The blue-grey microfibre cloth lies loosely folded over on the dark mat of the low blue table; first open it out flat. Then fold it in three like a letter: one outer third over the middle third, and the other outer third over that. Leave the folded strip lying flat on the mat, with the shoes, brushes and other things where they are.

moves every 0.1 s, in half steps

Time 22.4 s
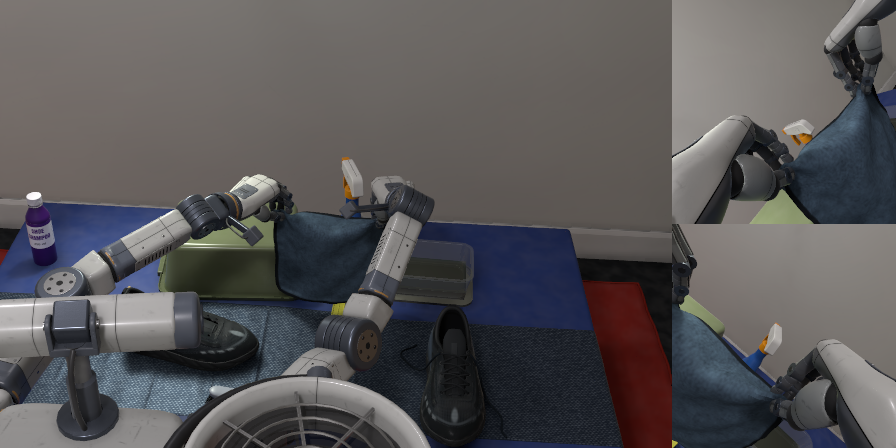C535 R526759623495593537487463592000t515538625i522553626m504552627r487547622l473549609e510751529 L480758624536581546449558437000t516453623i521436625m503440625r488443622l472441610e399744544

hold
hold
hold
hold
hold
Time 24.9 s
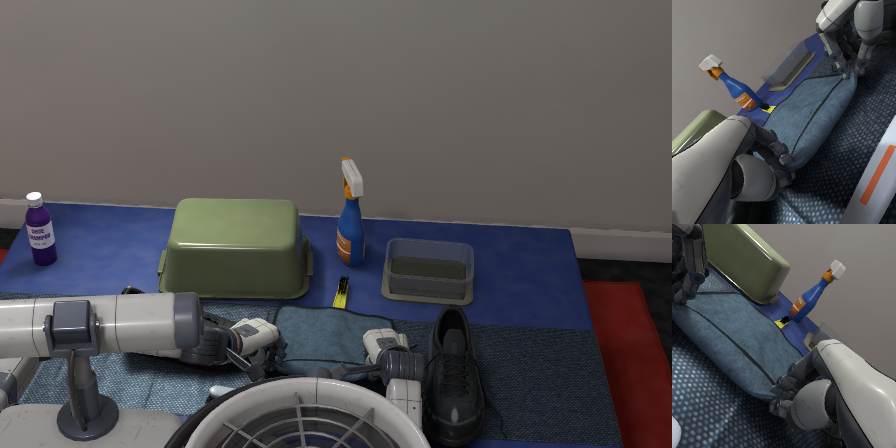C535 R523810574496595531487469594000t515538625i522553626m504552627r487547622l473549609e526791473 L477809577519595524440531426000t516453623i521436625m504440625r488443622l472441610e384762548

hold
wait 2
R500500500496500499500t501516494i499489496m500495497r500502500l499502501 L500500500496500502500t500491497i500505499m500503499r500499500l500499500
R499500502490500500500t500502498i500502500m500507499r499511501l497509502 L502500501492500507500t500506501i500497500m500494500r499490501l500490501
R499498502488500499500t500482500i500518501m500519500r498529502l497527502 L502498501491500508500t499525502i500487500m500487500r500482501l500480501
R500498500488500499500t500473500i499529500m500528500r499530501l499529500 L502496501491500506500t500531502i500482500m500483500r500479500
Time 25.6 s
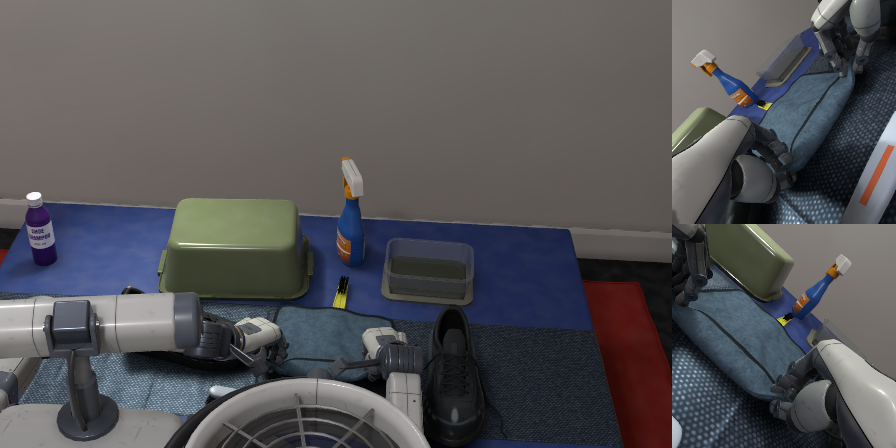C535 R523810574496597525487475596009t515535625i522558627m504559626r486560623l470560611e528789475 L477809577515597520439525425013t516461624i521432625m504434625r487433623l472431611e386761548

R500498500488500499500t500475499i499525498m500520499r501525499l503525498 L502496501491500506500t500528500m500486500r501487499l500485499e510484500
R500498500488500499500t500487499m500513499r502511498l503511498 L500498500491500508500t500516499m500489500r500491499l501491498
R500498500488500499500l502506499 L500498500491500508500r500495499
R500496500488500499500t500499500i500501500 L502496501491500506500e511502498
R504480495484504498500 L504482498488504509500l500499500
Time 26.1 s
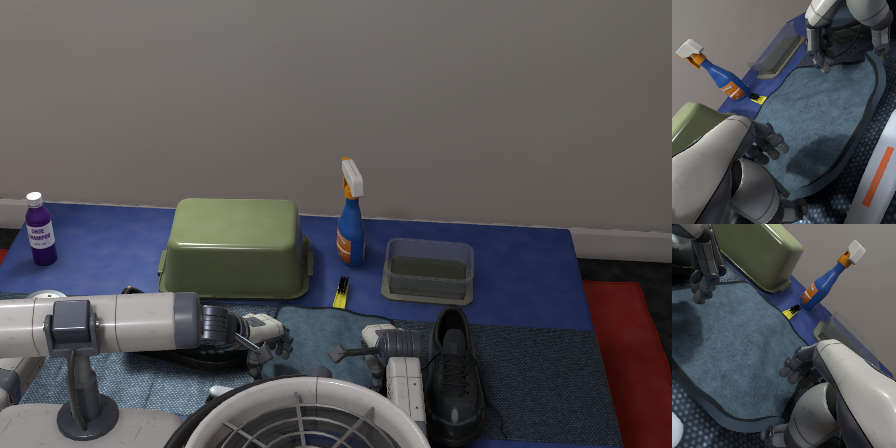C535 R523809573497599514486486598057t515510624i521583625m504582626r488583622l472585609e530784480 L477808577509599511438514423056t515489624i521418625m504417625r487417621l473415609e389758547

R506466485480508497500 L506470492486508512500
R506468472482510497500 L505466484486508512500
R501482466487506498500 L503478480490508510500
R500490477493502500500 L502488487494504505500
L501496496
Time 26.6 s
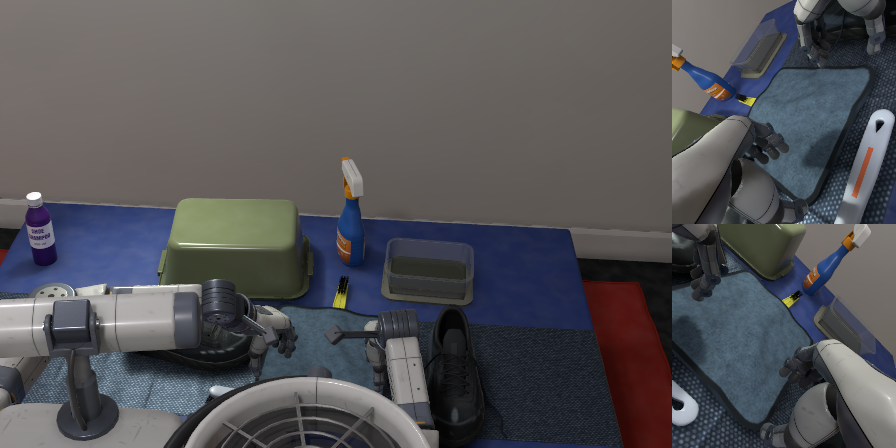C535 R524803567500600501492499600057t515510624i521583625m504583626r488583622l473586609e533777480 L478802573500600500432500426057t515489624i521418625m504417625r487417621l472414609e393754547

hold
hold
R500518497500502500500t500513500i500488500m500488500r500488500l500489500 L499518502500496500500t500488500i500512500m500512500r500512500l500512500
R498534493500504500500 L500534500502490501500
R499540492500506500500t500512500i500489500m500489500r500489500l500490500 L500540500502488501500t500489500i500511500m500511500r500511500l500511500
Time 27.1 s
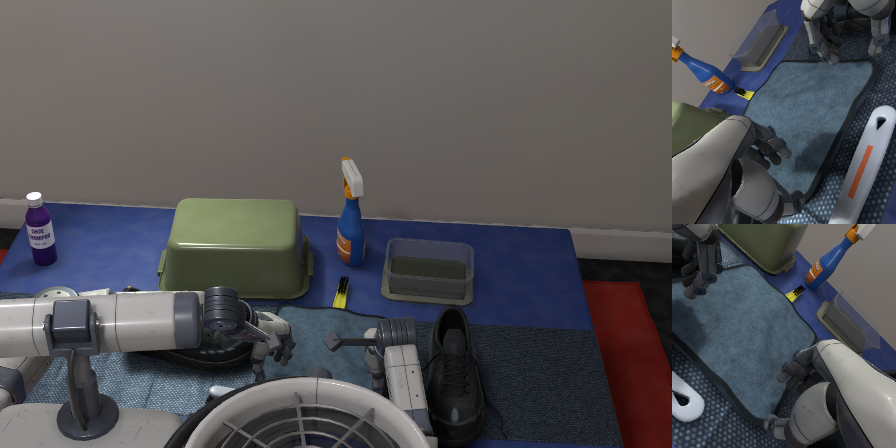C535 R524806566500600500494500600039t515520624i521574625m504573626r488574622l473577610e532779478 L478805573500600500435500424040t515481625i521427625m504426625r487426621l472424609e393755546

R498538493t500503499i500498499m500499499l500495500 L500538500500490500500t500497500i500502500m500501500
R498538496500502500500t500501500i500498500m500498500 L500538500t500498500i500502500m500502500
R500532500t500501500i500498500m500498500 L501532498500498500500t500498499i500503499m500502499
R500520500t500507499i500495499m500496499 L500518500t500492498i500506499m500504499r500503500l500503500
Rt500501500i500499500m500499500r500495500l500494500 Lt500497500i500501500m500501500r500505500l500505500
